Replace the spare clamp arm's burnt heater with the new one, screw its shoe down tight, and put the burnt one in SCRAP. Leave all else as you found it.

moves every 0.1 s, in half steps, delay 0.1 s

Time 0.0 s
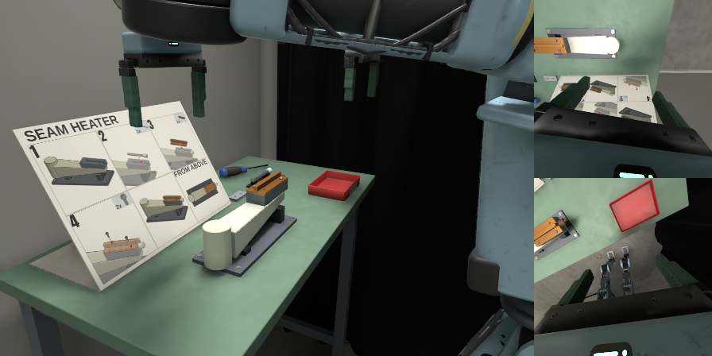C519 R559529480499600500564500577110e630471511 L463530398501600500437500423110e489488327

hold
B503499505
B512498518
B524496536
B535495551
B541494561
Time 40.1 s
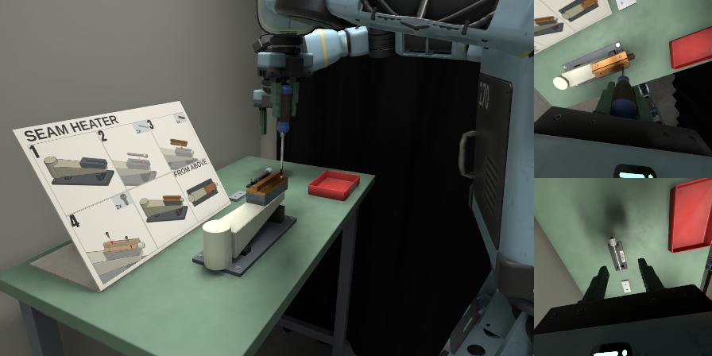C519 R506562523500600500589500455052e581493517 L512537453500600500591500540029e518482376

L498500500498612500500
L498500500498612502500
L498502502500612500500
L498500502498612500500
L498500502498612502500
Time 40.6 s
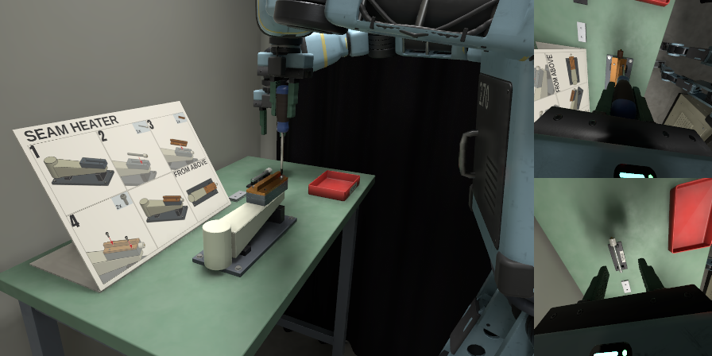C519 R506562523500600500589500455052e581493517 L511537453500600501580500440029e518485376

L500500502500612500500
L500500502498612500500
L500500502498612502500
L502500502498612500500
L502500502498606500500
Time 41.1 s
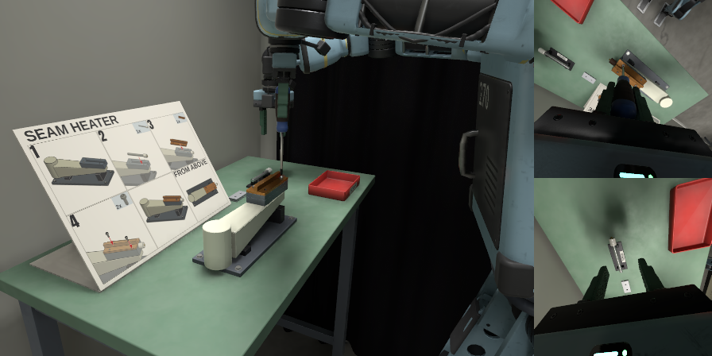C519 R506562523500600500589500455052e581493517 L511537454500600500487500401029e518486377

L500502502500572500500
L500506500500536500500
L500510500500514500500
L500514500
hold
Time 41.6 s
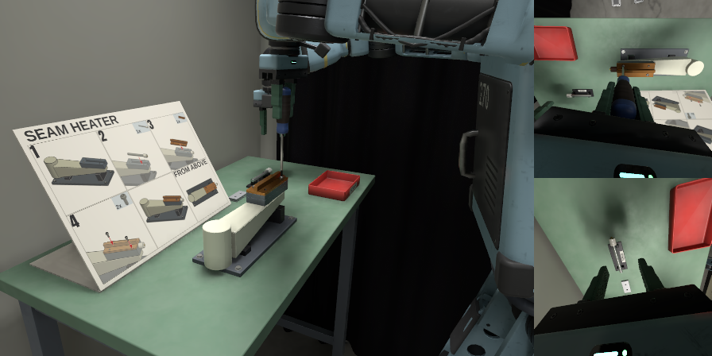C519 R506562523500600500589500455052e581493517 L511538454500600500436500423029e518488377

hold
hold
hold
L498506498500452500500
L498506498500404500500
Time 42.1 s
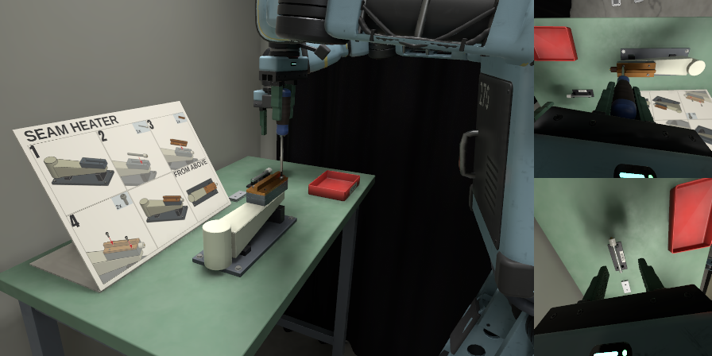C519 R506562523500600500589500455052e581493517 L511539454500600501439500421029e518488377

L498508498500388498500
L500508498500384500500
L500508498500384500500
L500508498502384500500e498492496
L500508498502384498500e497490494
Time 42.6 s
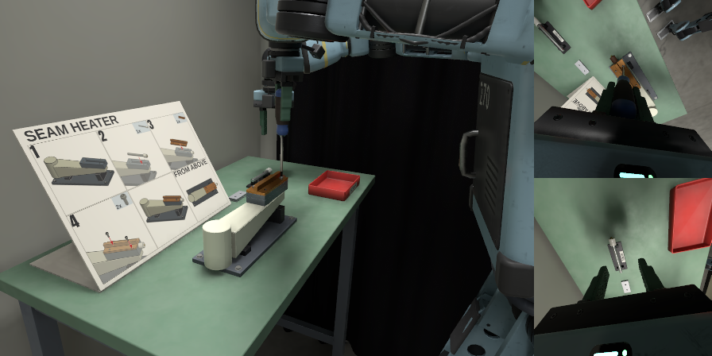C519 R506562523500600500589500455052e581493517 L511539453500600500537500407029e518487377

L502508498502384498500
L502508498502384500500
L502508500500384500500
L502508500500384498500
L502508500502384498500
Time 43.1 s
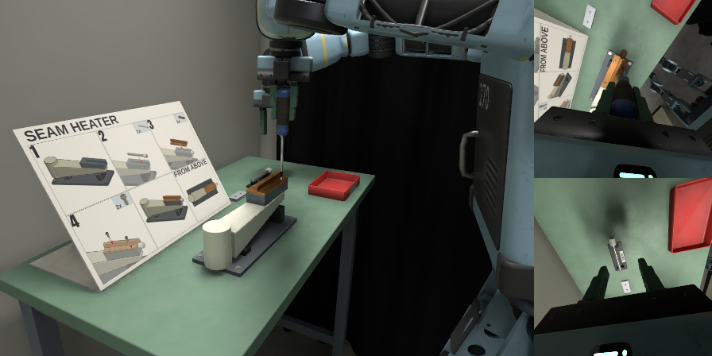C519 R506562523500600500589500455052e581493518 L511539453500600500599500489029e518485376

L502508500502384500500
L502508502502384500500
L502508502502384500500
L500508502502384498500
L500508502502386498500
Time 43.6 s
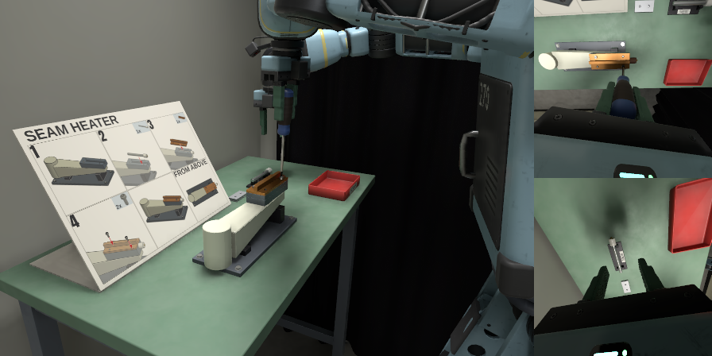C519 R506562523500600500589500455052e581493518 L512539453500600500557500582029e518483376

L500508504500384500500
L500508504500382500500
L498508502502384500500
L498508502502384500500
L498506502500392500500
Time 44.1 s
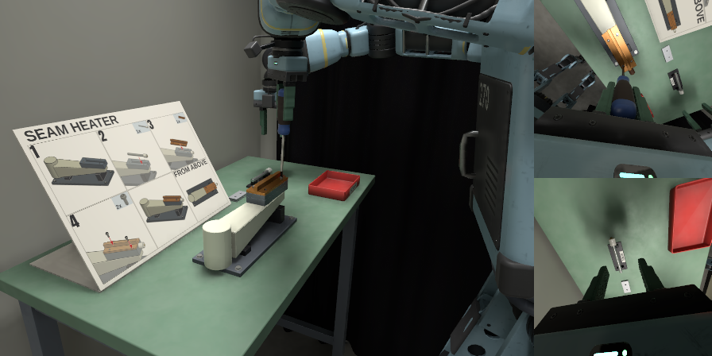C519 R506562523500600500589500455052e581493518 L512539454500600501456499590029e519481377

L498500502500432500500
L498492500500482500500
L500488498500540500500
L500490498500588502500
L502498498498608500500
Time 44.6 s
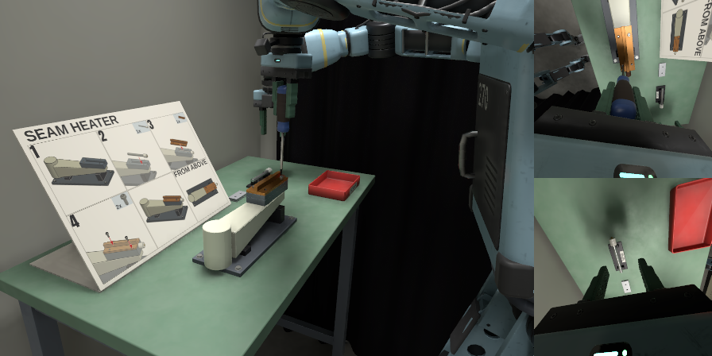C519 R506562523500600500589500455052e581493518 L512537454500600500441500580029e519479377

L502500498498612500500
L500502498498614500500
L498502498500612502500
L500500498500612500500
L500500498498612500500
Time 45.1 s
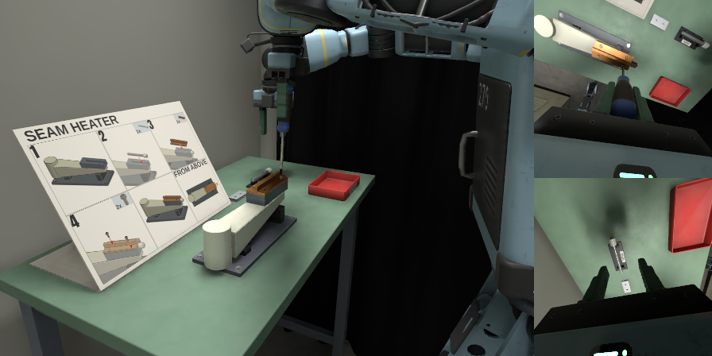C519 R506562523500600500589500455052e581493518 L512537453500600500540500591029e519482376

L498500498498612500500
L498500500500612500500
L496500500500612500500
L496500500500614502500
L498500500498612502500
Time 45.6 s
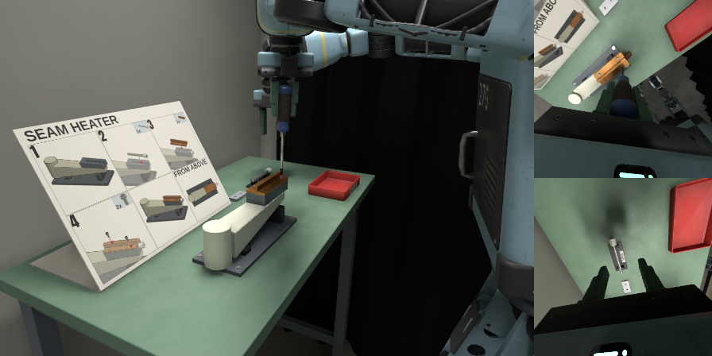C519 R506562523500600500589500455052e581493518 L511537453500600500600500509029e518484376

L498500500498610500500
L498500500498612500500
L498500500498612500500
L500500502498614500500
L500502502500612500500
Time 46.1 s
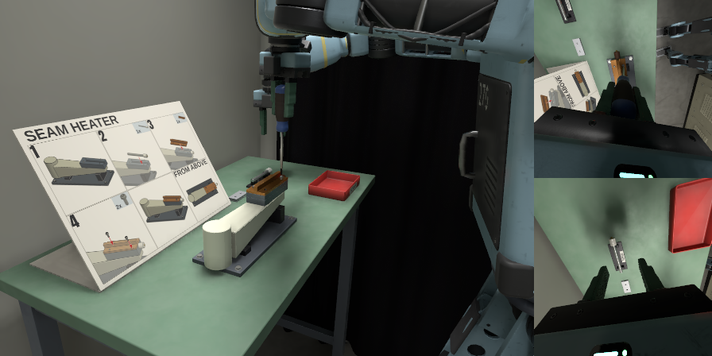C519 R506562523500600500589500455052e581493518 L511537453500600500558500418029e518486376

L500502502500612500500
L500500502498612502500
L500498504498612502500
L502500502498606500500
L502504500500574500500
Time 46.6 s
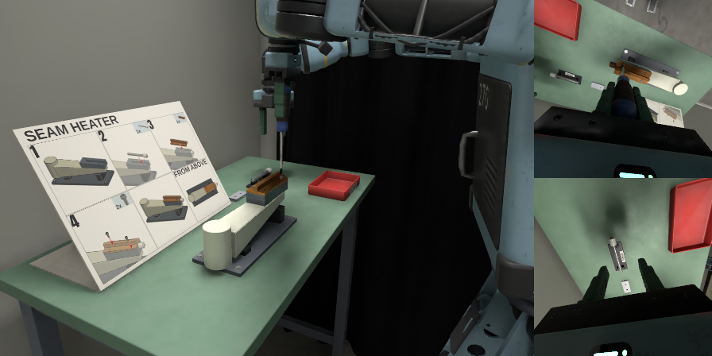C519 R506562523500600500589500455052e581493518 L511537454500600500458500409029e518487377

L500506500500538500500
L498510500500514500500
L500514500
hold
L500506500
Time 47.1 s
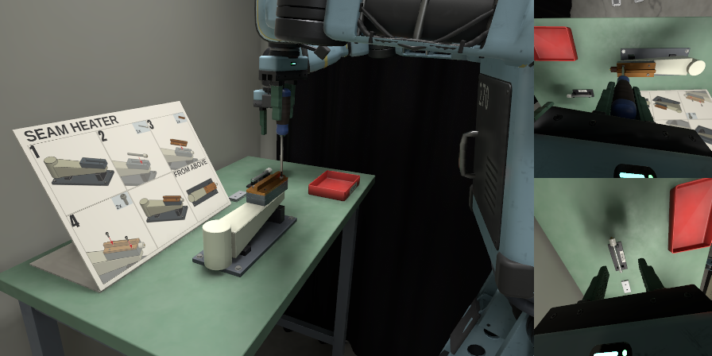C519 R506562523500600500589500455052e581493518 L511539454500600501436500423029e518488377

hold
hold
L500506498500452500500
L498506498500404500500
L498508498500388498500
L500508498500386498500e500492498
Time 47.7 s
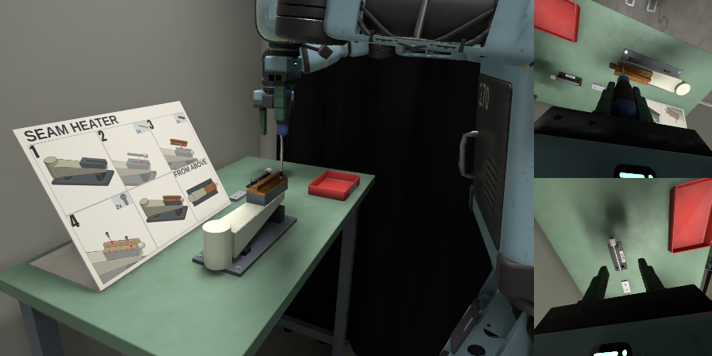C519 R506562523500600500589500455052e581493518 L511539454500600501475500403029e518488377

L500508498500384500500
L502508498500384500500
L502508498502384500500
L502508498502384498500
L500508498502384498500
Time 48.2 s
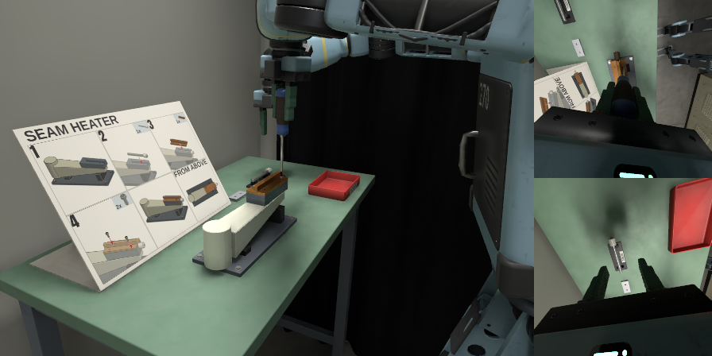C519 R506562523500600500589500455052e581493518 L511539453499600500573501431029e518486376

L502508500502384498500
L502508500502384498500
L502508500500384498500
L502508500500384498500
L502508502500384500500
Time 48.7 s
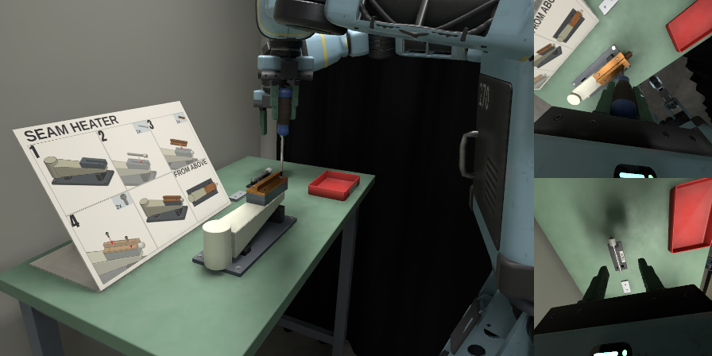C519 R506562523500600500589500455052e581493518 L511539453500600500595500531029e518485376

L502508502502384500500
L502508502502382500500
L500508502502382498500
L500508502502384498500
L500508502500384500500
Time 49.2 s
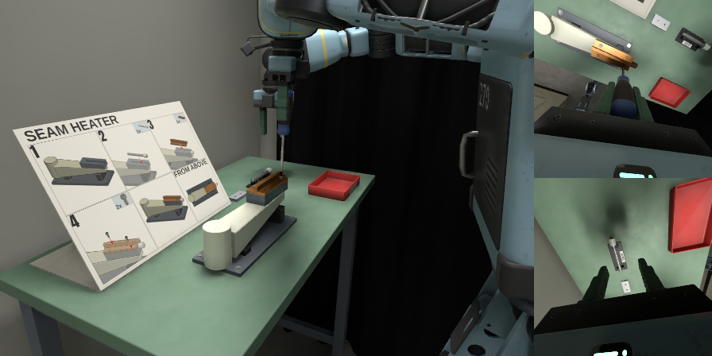C519 R506562523500600500589500455052e581493518 L512539453500600501518499598029e518483376

L498508502500384500500
L498508502500384498500
L498506502500392500500
L498498502500432500500
L500488500500482500500
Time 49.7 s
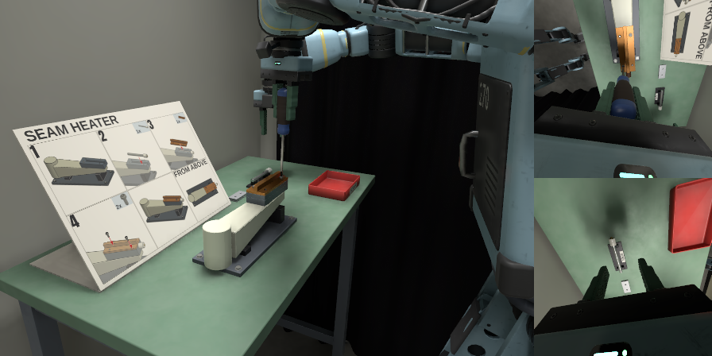C519 R506562523500600500589500455052e581493518 L512539454500600500427500568029e519481377

L500478498500542500500
L502474498500588502500
L500482496498608502500
L497490494498610500500
L491498491498612500500
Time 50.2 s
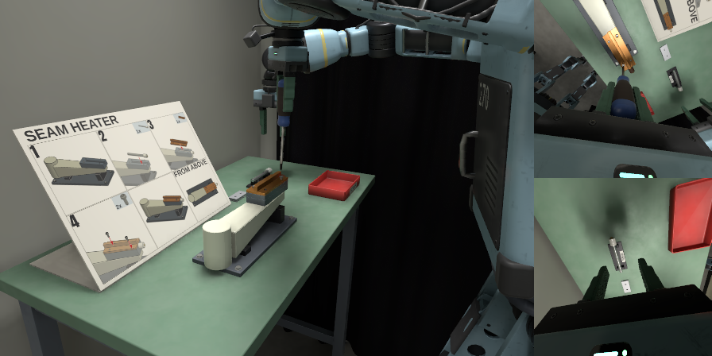C519 R506562523500600500589500455052e581493518 L512534453499600500478500598029e519479376

L487500487498612500500
L486500483500612500500
L482500480500614500500
L480500478498612500500
L478500478498610500500
